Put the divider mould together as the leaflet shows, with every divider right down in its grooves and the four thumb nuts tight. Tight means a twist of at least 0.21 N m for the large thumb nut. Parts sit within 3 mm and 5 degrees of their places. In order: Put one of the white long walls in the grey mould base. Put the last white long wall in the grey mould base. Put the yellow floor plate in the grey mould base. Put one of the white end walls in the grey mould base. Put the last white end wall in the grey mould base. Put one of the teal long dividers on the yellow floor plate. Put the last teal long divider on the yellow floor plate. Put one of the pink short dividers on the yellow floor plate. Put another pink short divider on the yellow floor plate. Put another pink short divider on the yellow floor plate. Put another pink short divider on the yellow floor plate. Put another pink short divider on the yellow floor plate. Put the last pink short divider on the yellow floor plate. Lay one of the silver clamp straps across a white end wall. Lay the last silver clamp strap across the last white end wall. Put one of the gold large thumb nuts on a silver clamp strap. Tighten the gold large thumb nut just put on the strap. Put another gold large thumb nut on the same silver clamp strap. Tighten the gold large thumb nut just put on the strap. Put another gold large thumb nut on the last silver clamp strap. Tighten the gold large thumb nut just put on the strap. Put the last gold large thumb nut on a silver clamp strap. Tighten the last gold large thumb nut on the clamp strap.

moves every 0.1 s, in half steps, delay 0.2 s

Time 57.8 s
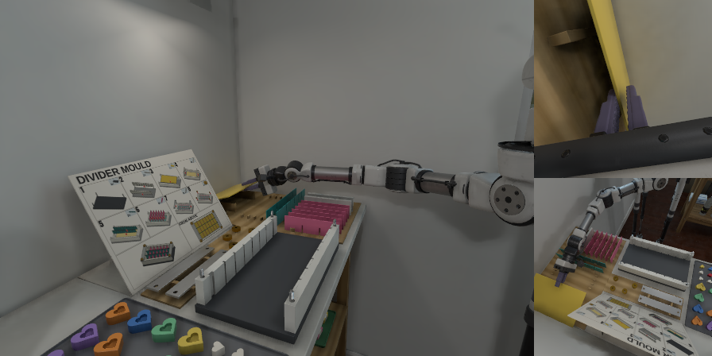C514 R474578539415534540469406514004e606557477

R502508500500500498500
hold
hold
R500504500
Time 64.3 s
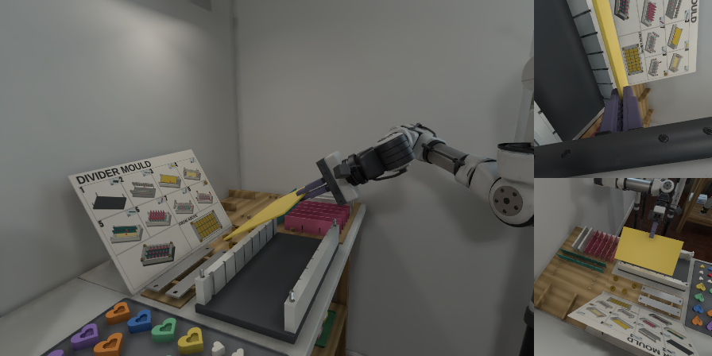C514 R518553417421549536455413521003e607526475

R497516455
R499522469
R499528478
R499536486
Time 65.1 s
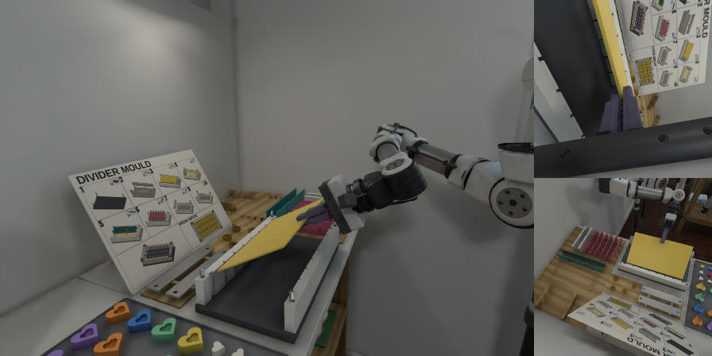C514 R517565405420548535456412520003e592528470

R502534500
R501526498
R501518498
hold
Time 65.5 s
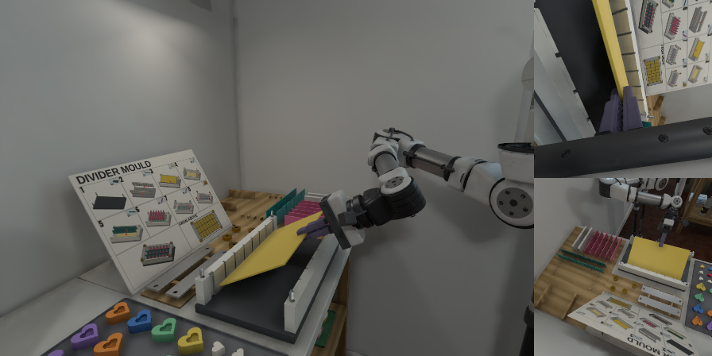C514 R517573404420549535456413520003e590531470

hold
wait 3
R499498502
hold
hold
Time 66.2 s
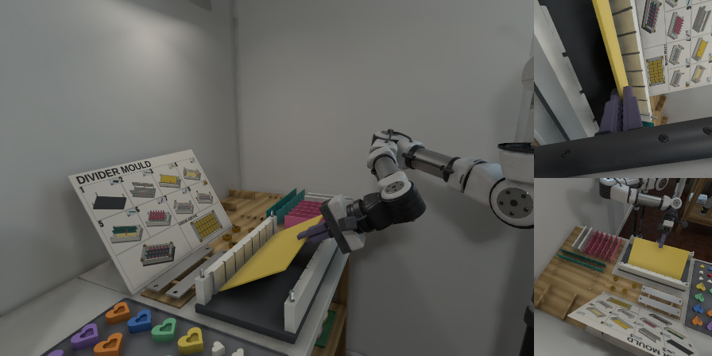C514 R517573404420549535456413520003e590531469

hold
R498504500
R496508501500502502500
R496510501
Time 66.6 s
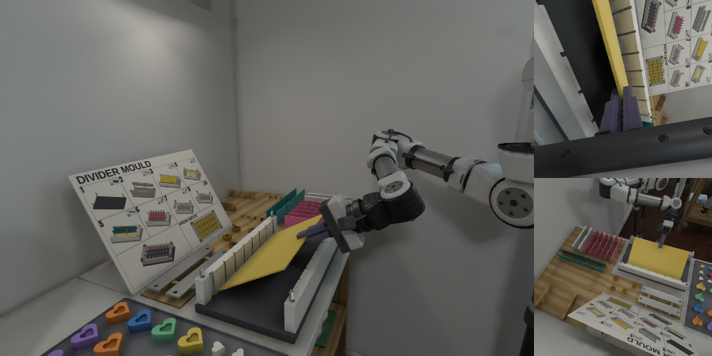C514 R517573405420549535456413520003e590531470

R494510501
R495510503
R494510501502500500514
R496504501502500500505
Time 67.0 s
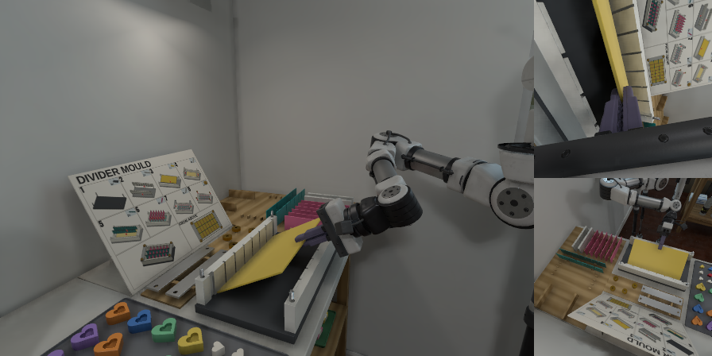C514 R515576405420548536456412521003e589532469

R498500500500500500509
R499496502
R498494500500500500512
R498496500500500498500
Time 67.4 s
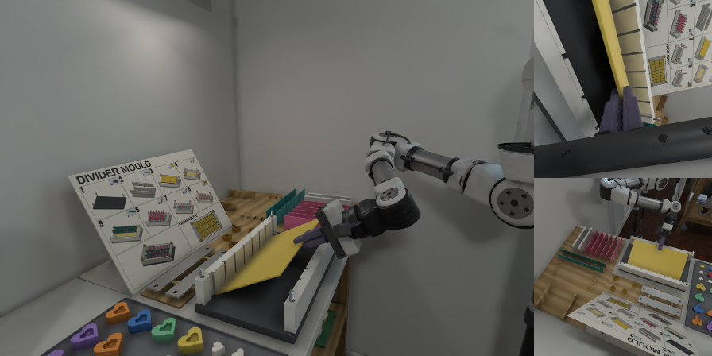C514 R515576405420548536456412520007e589532469

R500498500497500497505
R500498500496500493500
R500498500495500489504
R500500500494500485500
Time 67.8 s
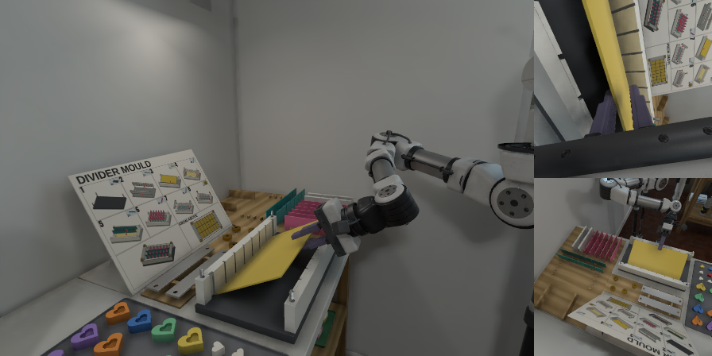C514 R515576406422551536454414521019e589532469

R502500500491500482503
R500502500491500480500
R500502500491500480503
R500502502491500480500
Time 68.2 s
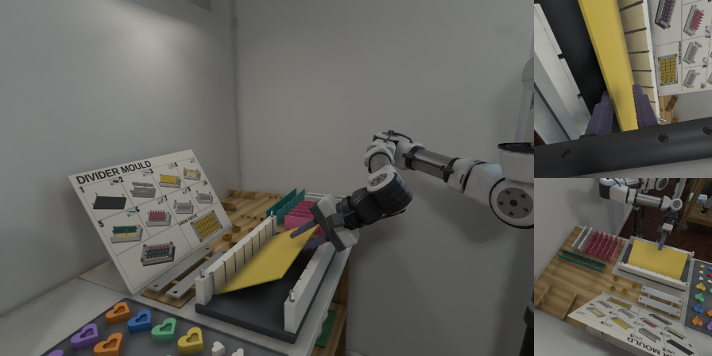C514 R515576405429562533444422526026e590532470

R500502502489500480503
R500502500489500480500
R500502498491500482500
R500502498494500483500
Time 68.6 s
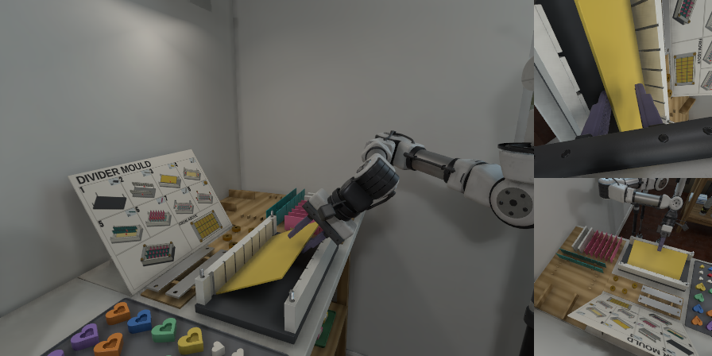C514 R515576406439574528433433531033e591533470

R502502500495500487500
R502502500496500491500
R500502500497500495500
hold
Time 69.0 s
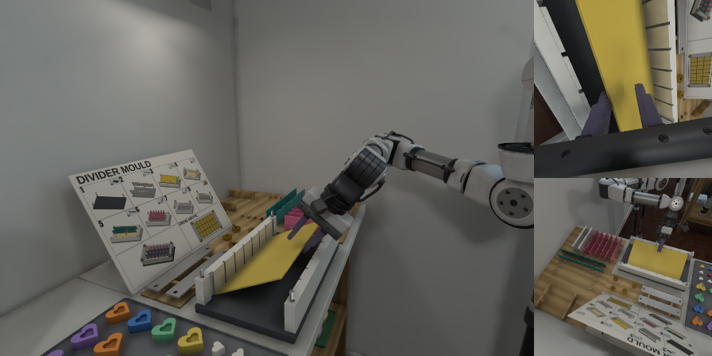C514 R515577405446581524427441534033e590533470

hold
R499500502500500500500
hold
hold
R502500500
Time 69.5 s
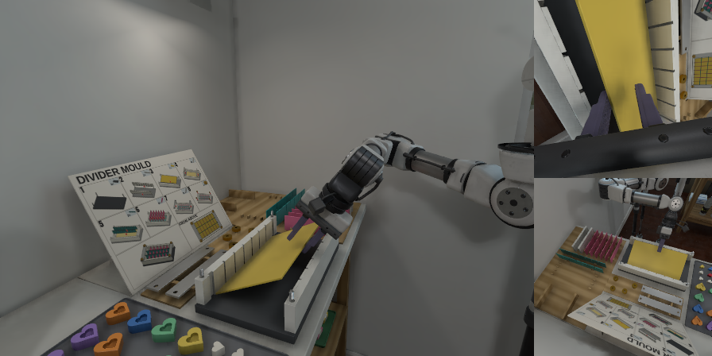C514 R515577405447582524426442534033e590533470

R501500498500500498500
R501502498
R501502498499500496500
R503504497
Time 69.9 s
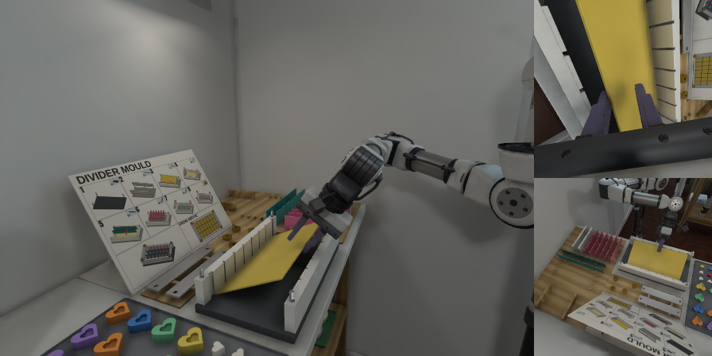C514 R515577405448582523425443534033e590533470

R505502497497500497500
R505504497497500497500
R504504499497500495500
R504504499499500494500
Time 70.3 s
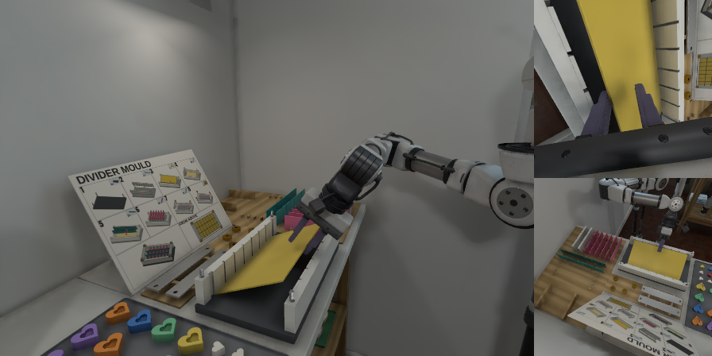C514 R516578405450584522424446535032e590534470

R504504499499500496500
R504504499499500496500
hold
R502502500500500498500
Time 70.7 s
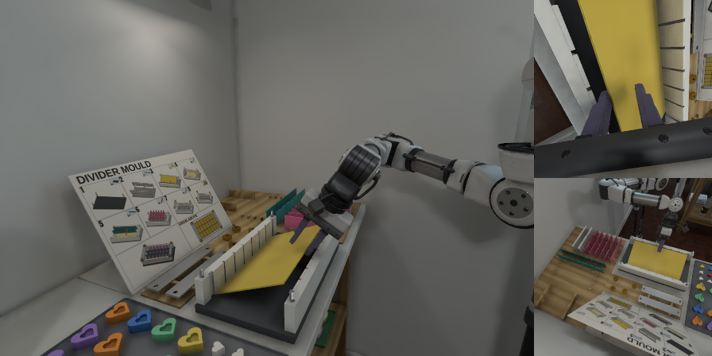C514 R517579404453586521422448536033e590534470

R502502500500500498500
R504498499
R504494499
R504494499
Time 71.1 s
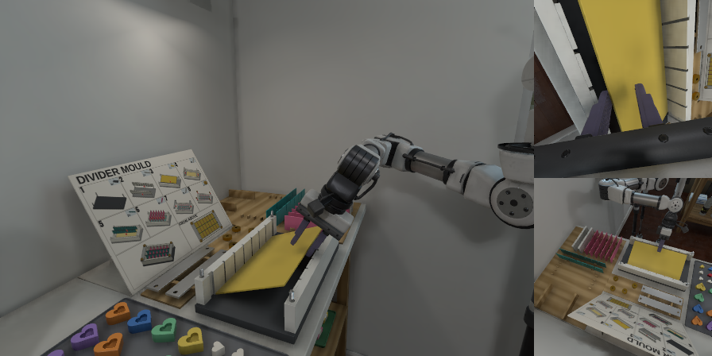C514 R518579404454586521421450536032e590534470

R502494500
R502494500
R502492500
R504492499
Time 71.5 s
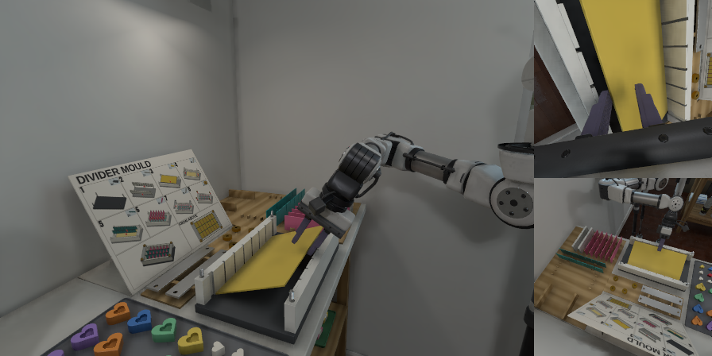C514 R518578404454586521421450536032e590533470

R504490499
R506488499
R507486496
hold
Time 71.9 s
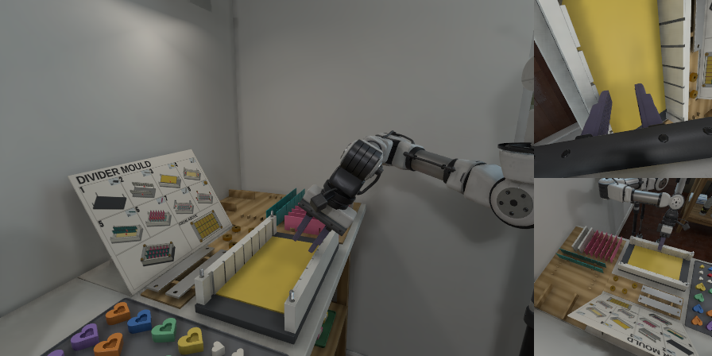C514 R519576404454586521421449536032e590532470

R504496499
hold
R500500500
R500498498
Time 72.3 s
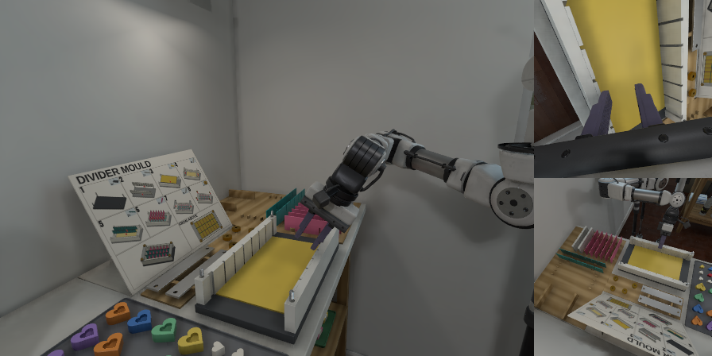C514 R520574404454586521421449536032e591532470

R503490497
R509476494
R516464492
R518456491500496498500
R517454496500490494500
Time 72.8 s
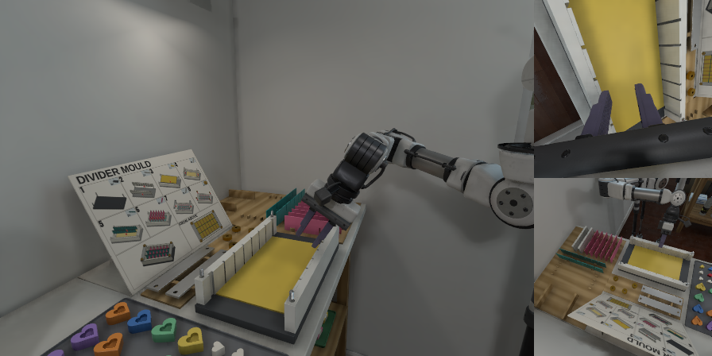C514 R521571403454586521421450536032e591529469

R513458501502484491500
R506466507503478487500
R501474512504472484500
R498478515504470483500
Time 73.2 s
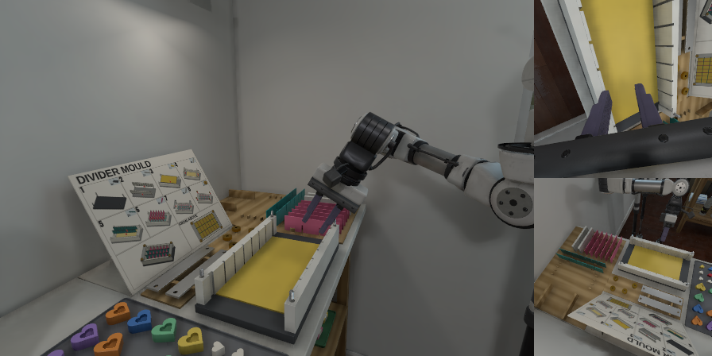C514 R524562402457589517415454527032e593526470

R498478515504468483500e511488501
R500478515504468483500e515472500
R501478514506468482500
R501480514504470483500
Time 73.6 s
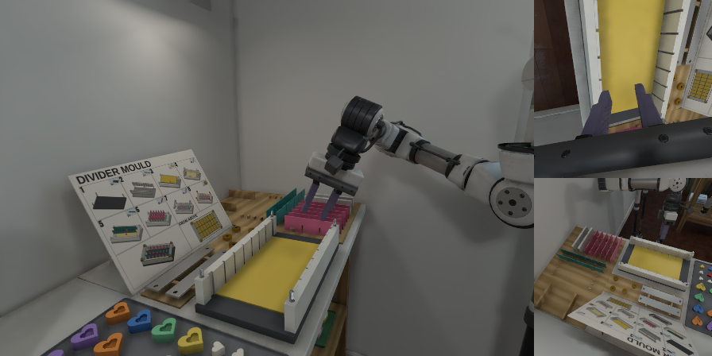C514 R524558405464593512407463508032e595523470

R499480513504470483500
R499480513504472484500
R500482510505474486500
R500484508503478489500e502478493
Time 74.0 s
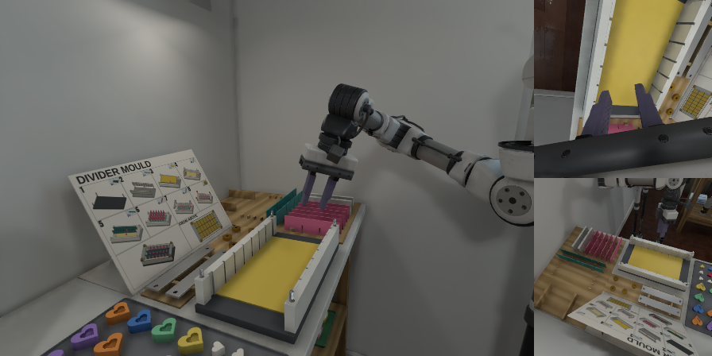C514 R524553408475597508404477484032e595522470

R500486506503482489500e510464491
R500490506502486491500
R500494506502488493500
R497494505501490496500
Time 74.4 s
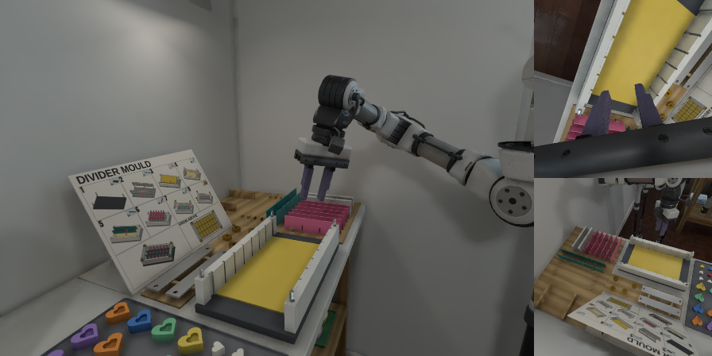C514 R524550409481598507406484471032e595517468

R499494504501492496500
hold
hold
hold
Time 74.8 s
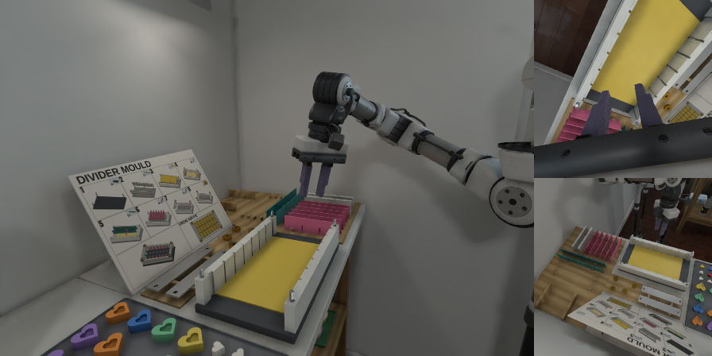C514 R524549410484599506407487465032e595517468

R501502506500506500500
R501504512498510499500
R500506518498516499500
R500508523498520499503
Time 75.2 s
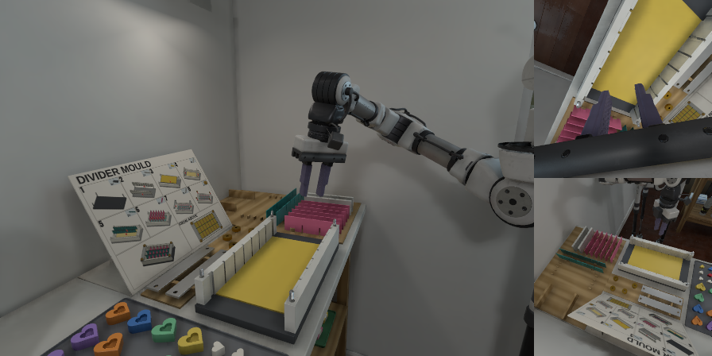C514 R524549411485599506406487468032e595517468

R499510529497526497500
R501512535495530495500
R500512539495532495500
R500512541495534497497
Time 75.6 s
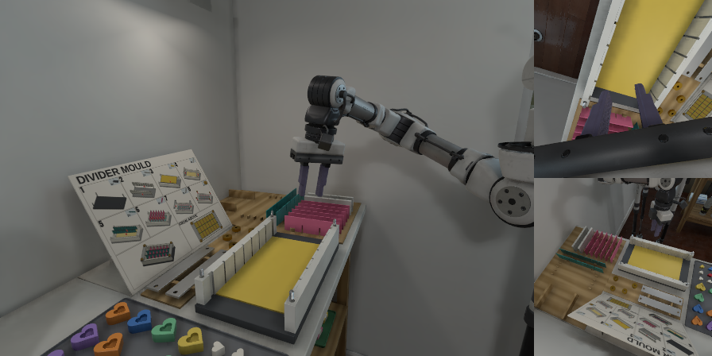C514 R524552418489599506401490488035e598518470

R500512541495534497500
R500514541495536497495
R500514541495536495506
R502514543495534495500
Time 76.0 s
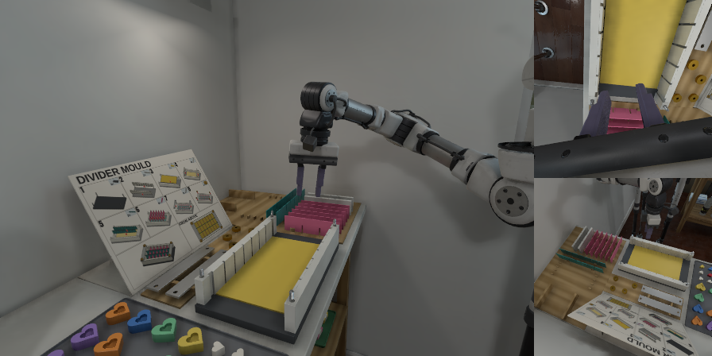C514 R524554426492600505401491510030e601519471

R502514541495534495500
R501514539495532497500
R501512537497530497500
R501510535497528497500
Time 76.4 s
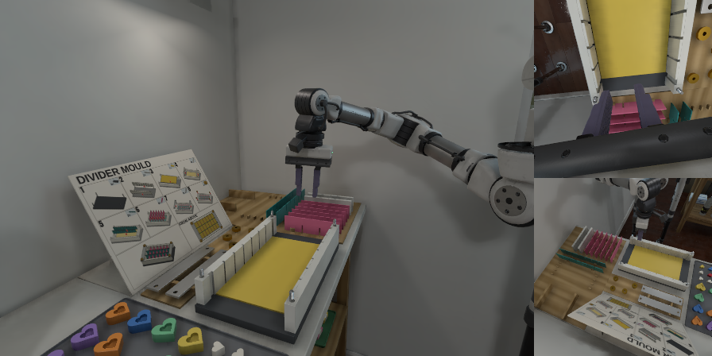C514 R524557434496600502406495534031e605520473

R499506527497524497500
R498506523498520499500
R499506519498516499500
R500506516498514499500
